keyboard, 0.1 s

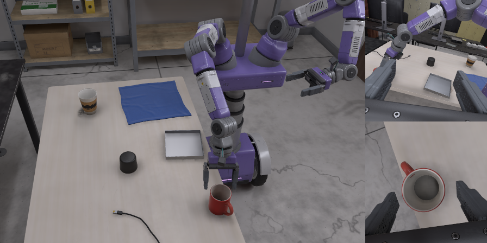R 180 959 754, 1 91 -41, -100 0 -4, 94. L 477 715 1060, -94 10 -33, -33 -1 94, 94. Camera 1084, 3 66 75, 100 -5 0

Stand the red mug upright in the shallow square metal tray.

R> d2 f7 w1
